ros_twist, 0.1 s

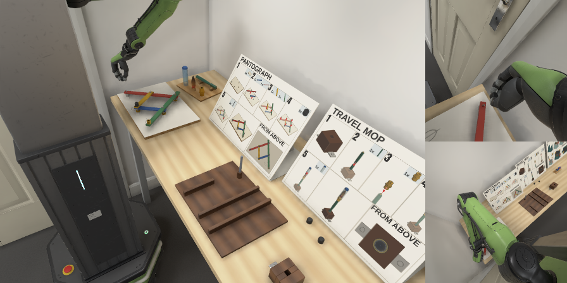R 292 -312 110, 0 0 -100, 86 50 0, 7, tips 14 35 123, 23 58 125, 6 55 125, -11 43 56. Base. Camera -974 -14 755, 66 -40 -64, -52 -85 0

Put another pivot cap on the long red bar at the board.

twist: {linear: {x: -0.005, y: -0.010, z: -0.007}, angular: {x: 0.00, y: 0.00, z: 0.00}}
gripper: {position: 0.000}
thumb: {thumb_x: 0.000, thumb_y: 0.000, thumb_z: 0.000}
index: {index_x: 0.000, index_y: 0.000, index_z: 0.000}
middle: {middle_x: 0.000, middle_y: 0.000, middle_z: 0.000}
ring: {ring_x: 0.000, ring_y: 0.000, ring_z: 0.000}
cmd_vel: {linear: {x: 0.000, y: 0.000}, angular: {z: 0.00}}
